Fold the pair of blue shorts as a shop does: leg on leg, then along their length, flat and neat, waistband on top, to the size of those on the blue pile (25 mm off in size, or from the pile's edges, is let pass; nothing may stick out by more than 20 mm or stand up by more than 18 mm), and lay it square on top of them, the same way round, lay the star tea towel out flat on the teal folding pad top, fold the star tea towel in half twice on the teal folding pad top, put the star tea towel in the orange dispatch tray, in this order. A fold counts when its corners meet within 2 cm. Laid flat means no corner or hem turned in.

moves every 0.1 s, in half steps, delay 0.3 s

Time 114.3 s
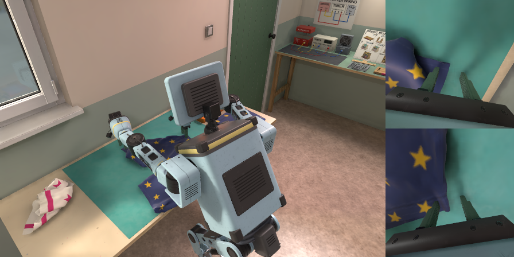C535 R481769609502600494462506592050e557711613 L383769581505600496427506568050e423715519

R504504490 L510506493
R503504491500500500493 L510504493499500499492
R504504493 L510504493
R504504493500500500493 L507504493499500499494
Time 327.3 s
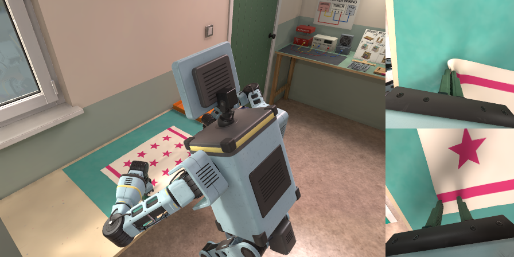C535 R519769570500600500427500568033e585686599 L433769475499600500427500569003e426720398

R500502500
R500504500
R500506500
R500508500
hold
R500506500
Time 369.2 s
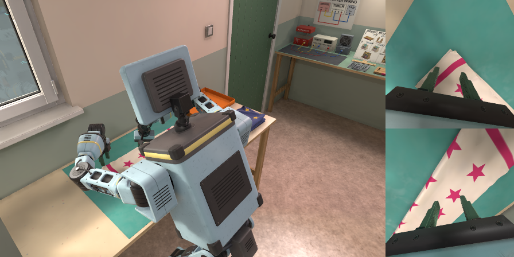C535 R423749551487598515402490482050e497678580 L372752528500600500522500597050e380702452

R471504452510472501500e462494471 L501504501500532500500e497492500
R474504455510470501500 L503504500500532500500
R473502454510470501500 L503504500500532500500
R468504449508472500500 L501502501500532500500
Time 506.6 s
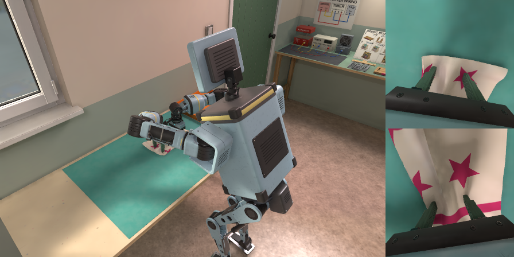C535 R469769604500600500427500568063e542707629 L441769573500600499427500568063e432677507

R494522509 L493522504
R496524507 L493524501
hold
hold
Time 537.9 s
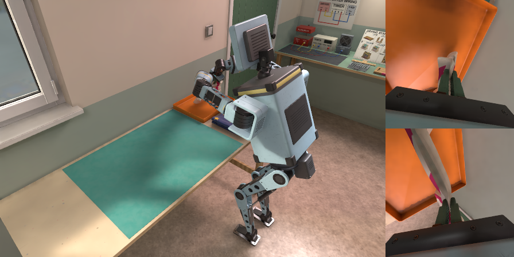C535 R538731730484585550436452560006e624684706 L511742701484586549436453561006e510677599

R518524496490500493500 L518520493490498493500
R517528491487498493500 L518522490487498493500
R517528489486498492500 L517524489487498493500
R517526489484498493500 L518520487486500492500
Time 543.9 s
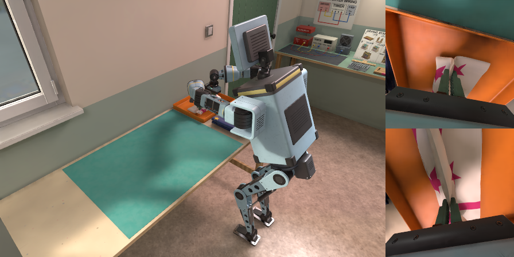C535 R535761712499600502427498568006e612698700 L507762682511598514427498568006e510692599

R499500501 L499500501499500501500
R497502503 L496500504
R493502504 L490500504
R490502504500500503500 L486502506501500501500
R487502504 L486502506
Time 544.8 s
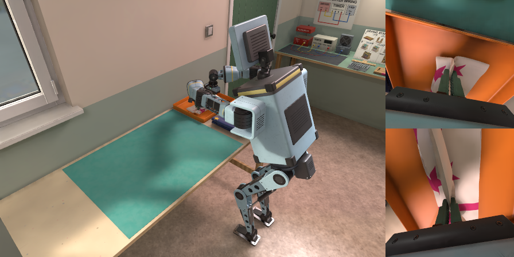C535 R533762713498600502427497568006e610698699 L504763683510598515427497568006e513693601

R500512497496500499500 L499510496494500497500
R504512493494500497500 L503510491
R507510493 L506510489497500497500
R507510493499500499500 L506510489
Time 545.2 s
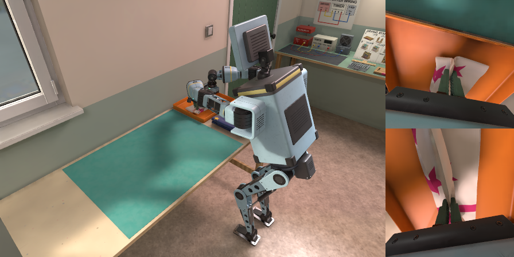C535 R531763714497600503427496568006e608699698 L502763684509598515427496568006e516694602

R507510493497502497500 L507508490497500497500
R507508496 L504506493
R506508497499500499500 L503506494
L501506496
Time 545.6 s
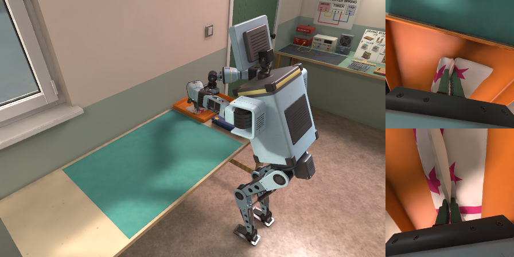C535 R533765713499600500427499568006e608700698 L503765682511599513427499568006e515695602

hold
hold
hold
hold
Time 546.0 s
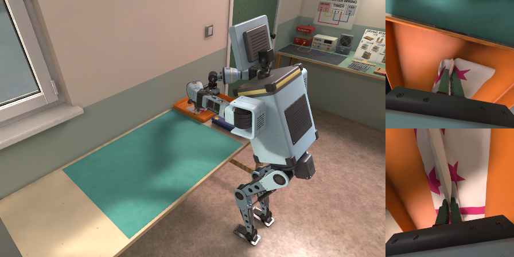C535 R533765712499600499427500568006e609700698 L504765681512599513427500568006e513695601

R503506503 L500506500
hold
R503508503 L501506499
R504508501501500499515 L501508499500500500515
R503506500501500499503 L501506499500500500503
R503504500499500499505
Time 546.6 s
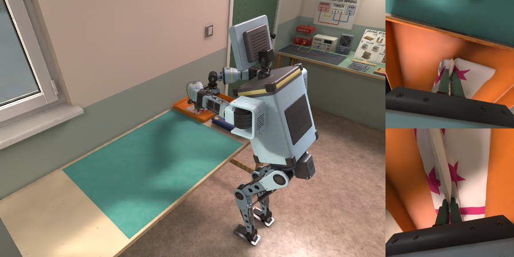C535 R533765712499600499427500568006e609700698 L504765681512599512427500568006e514695601

R503502497 L501498499500500500493
R504504496500500500506 L504502496500500500509
R504504496 L504504496
R504504496500500500506 L506502497500500500506
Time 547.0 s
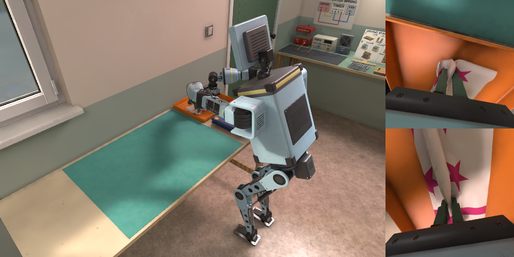C535 R534766712499600499427500568012e609701699 L504766681512599512427500568010e513695600

R506504494 L507502496
R506504494500500500506 L506504494500500500506
R504504496 L504506496
R504506496500500500505 L504508496499500499505
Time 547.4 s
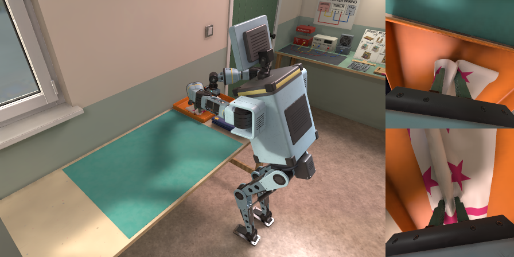C535 R535767711499600499427500568025e610701699 L505766680511599512427500568025e511695599

R506506494 L507508496
R506506497 L507508496500500500500
R504506499 L504510499
R501506499 L501508499
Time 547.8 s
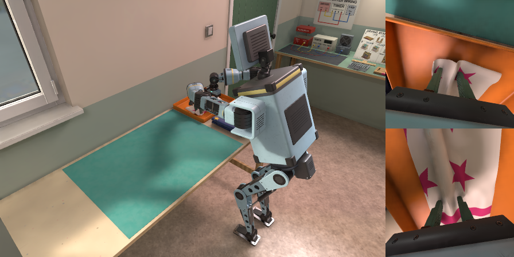C535 R536768710499600499427500568036e612701699 L506767679512599512427500568036e510695598

hold
hold
R501506499499500499506 L501508499500500500506
R504506499 L504508499
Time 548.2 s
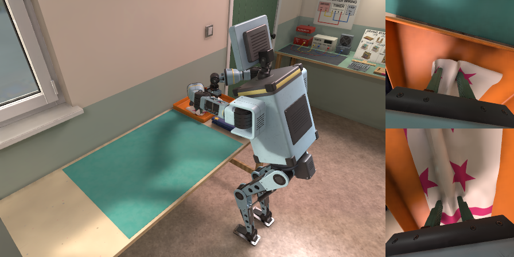C535 R536768709499600499427500568036e613702700 L507768679511599512427500568036e510695598

R506506497500500500507 L506508497499500499510
R506508497 L506508494
R506508494500500500505 L507508493500500500506
R507508493 L507508493
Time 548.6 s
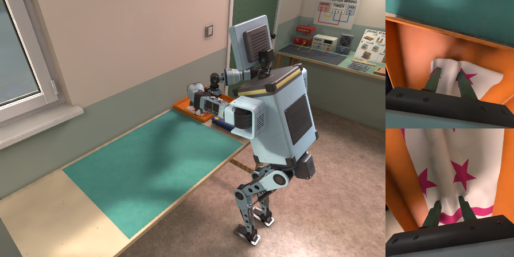C535 R537768709499600499427500568042e613702700 L507768679511599513427500568042e509695598

R508508494499500499506 L507508493500500500506
R508508494 L507508493
R507508496499500499506 L506508494499500499506
R507508493 L506508494
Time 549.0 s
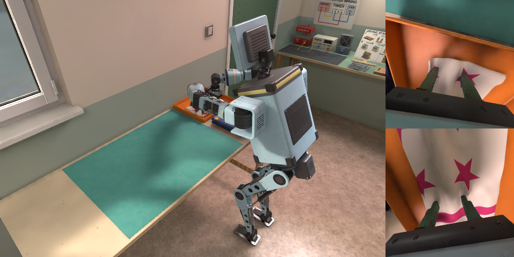C535 R538768708498600500427498568053e615702701 L509768678511599513427500568053e507695596

R507508493499500499506 L507508493500500500506
R507510493 L507508493
R508510494499500499506 L507510493499500499507
R508508494 L507508493499500499500
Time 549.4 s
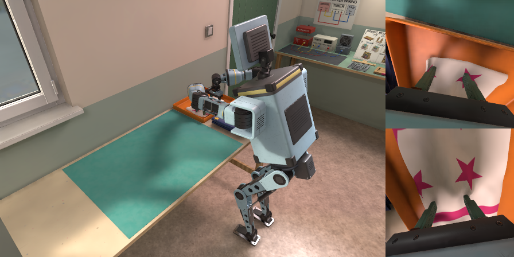C535 R539768707498600500427498568064e616702701 L510768677512599512427500568065e506694595

R508508494 L507508493
R506510494 L506510494
hold
hold
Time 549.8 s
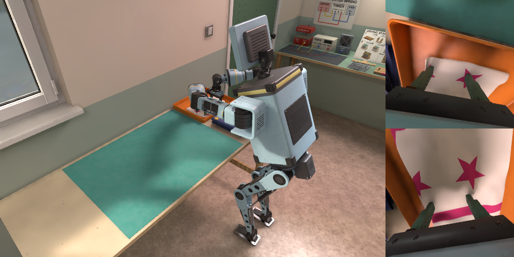C535 R540768706498600500427498568075e617702702 L511768675512599512427500568076e505694594

L501508499
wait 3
R504500499 L503500500
R503492500 L503490500
R500480503500508500497 L500476494499500501500
R497468509500516500500 L498464487500500503500
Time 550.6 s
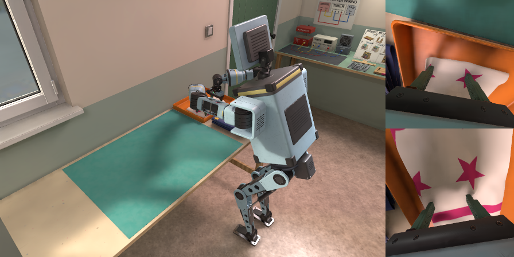C535 R541768705498600500427498568075e618702702 L512768675512599513427500568076e504694594

R497470511499522501500 L496464482501500504500
R496480516499528501500 L493472479501500504500
R499484518500532503500 L491474477500500506500
R499484518500532503500 L491474477500500506500e481468479
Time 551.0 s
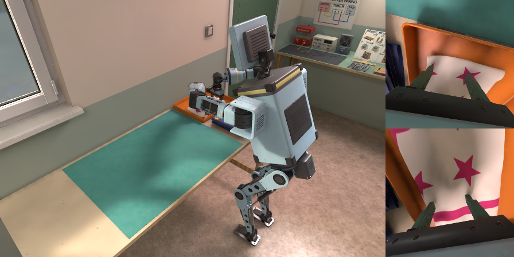C535 R541764706498600500431499572073e618700702 L512763674511599512427499568077e502690592

R500482520501532501500 L491472475500498506500
R499480518501532501503 L494472475500498506500
R499484518500532503500 L493474473500500506500
R499486518500532503493 L491474475500500506500
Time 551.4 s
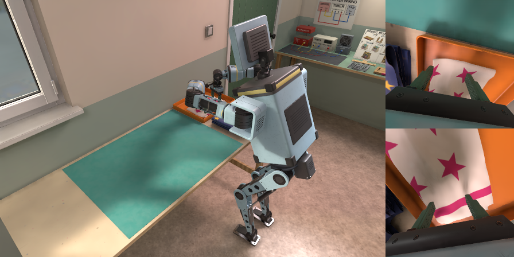C535 R540760709497600500449498586073e619699703 L510757669506599513427496568077e497684587

R497488520500532503500 L491478472499500504500
R499492521501532501493 L488480469499500504500
R500494523501532501500 L487482468499500504500
R500494523499532501500 L487484468497500506500
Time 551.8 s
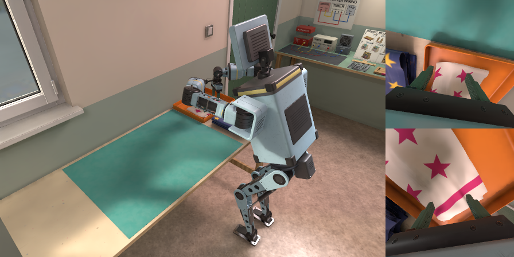C535 R540756713495600501471497596074e619697703 L509751663502599514427492568077e493679582

R500496525500530503500 L487484468497500506500e488476477
R500498525500530503497 L486484469499500504500
R499496527500532503500 L484482468499500504500
R497496525500532503500 L484484465496500504500
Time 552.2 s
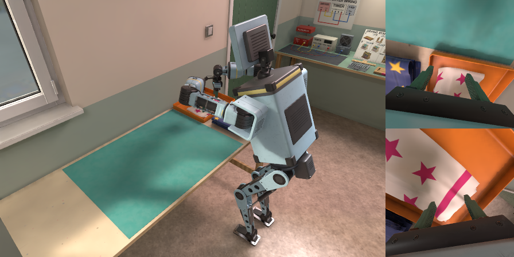C535 R540754718494600503495497600067e619696703 L506747656498599513427490567077e490675576

R496496524501532501500 L484482468497500506500
R497498525501532501497 L484482468499500504500
R497498525500532503507 L486484466499500504500
R497498525500530503500 L486484466499500504500
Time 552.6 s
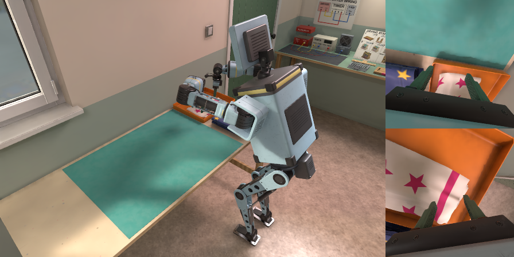C535 R540753724493600504518497598064e618696703 L503743649495599511427489568077e487671571

R500498520500524500500 L490488473497500503500
R502500513500516500500 L493492482497500503500
Le500488494
R500500503501502501503 L499498499
